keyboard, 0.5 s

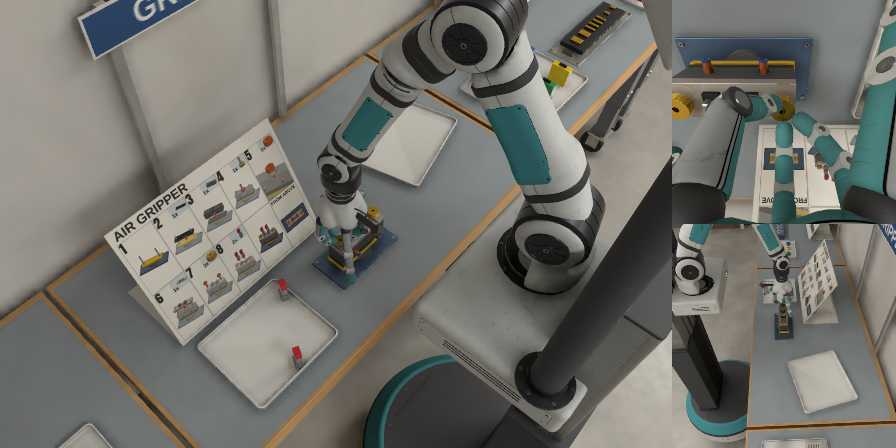R 15 1094 747, 0 100 0, -99 0 11, 17, tips 0 -16 146, 109 -35 133, 10 13 147, -9 14 146, -111 -36 131. Base. Camera 1217, 0 81 58, 100 -1 0

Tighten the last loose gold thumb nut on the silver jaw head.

> q56 x1
